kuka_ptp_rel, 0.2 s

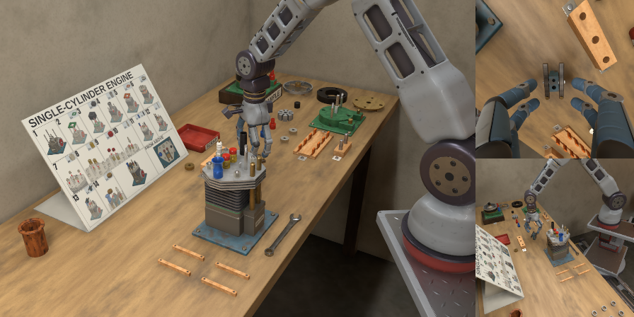R joints 50 37 103 0 39 19, 645 -430 77, 0 0 -100, 35 -94 0, 53, tips 18 -35 146, 18 35 147, -18 35 147, -18 -34 147. Torso joints 399. Base. Camera 755 753 761, -5 -85 -52, -100 6 0

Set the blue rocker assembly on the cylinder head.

PTP_REL {A1 -0.26, A2 1.16, A3 0.29, A4 0.01, A5 -1.45, A6 0.25}
GRIP(54.1)
